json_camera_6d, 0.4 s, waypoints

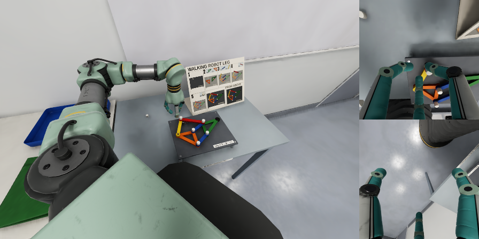R 460 138 190, 0 66 75, -32 -71 63, 142, tips 0 -82 147, 71 41 147, -71 41 147. L -24 -39 653, 1 66 75, 72 -52 45, 29, tips 0 23 146, 19 -11 146, -19 -11 147. Base. Head 37 48. Camera 584, 0 -66 -75
{"right": {"position": [0.460, 0.138, 0.190], "rotation": [-0.948, 0.239, -0.208, -0.317, -0.713, 0.626], "gripper": 0.142, "thumb": [0.000, -0.082, 0.147], "index": [0.071, 0.041, 0.147], "middle": [-0.071, 0.041, 0.147]}, "left": {"position": [-0.024, -0.039, 0.653], "rotation": [-0.692, -0.540, 0.479, 0.722, -0.523, 0.453], "gripper": 0.029, "thumb": [0.000, 0.023, 0.146], "index": [0.019, -0.011, 0.146], "middle": [-0.019, -0.011, 0.147]}, "base": [0.000, 0.000, 0.000], "head": [0.652, 0.845]}

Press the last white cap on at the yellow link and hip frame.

{"right": {"position": [0.458, 0.137, 0.190], "rotation": [-0.948, 0.240, -0.207, -0.317, -0.712, 0.626], "gripper": 0.142, "thumb": [0.000, -0.082, 0.147], "index": [0.071, 0.041, 0.147], "middle": [-0.071, 0.041, 0.147]}, "left": {"position": [-0.188, -0.079, 0.714], "rotation": [-0.692, -0.539, 0.480, 0.722, -0.522, 0.454], "gripper": 0.029, "thumb": [0.000, 0.023, 0.146], "index": [0.019, -0.011, 0.146], "middle": [-0.019, -0.011, 0.147]}, "base": [0.000, 0.000, 0.000], "head": [0.653, 0.845]}
